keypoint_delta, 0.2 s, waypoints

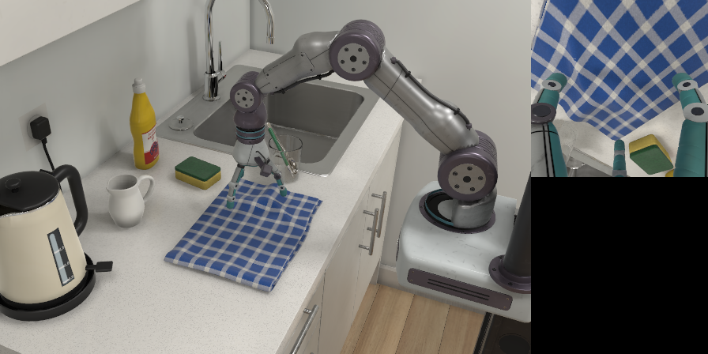R -20 720 1052, 2 100 0, -99 2 14, 119, tips 0 -68 123, 59 34 123, -59 34 123. Camera 781, 1 55 84, 100 -1 0

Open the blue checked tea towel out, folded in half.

R504501501493501537502498461t500500500i500500500m501499501
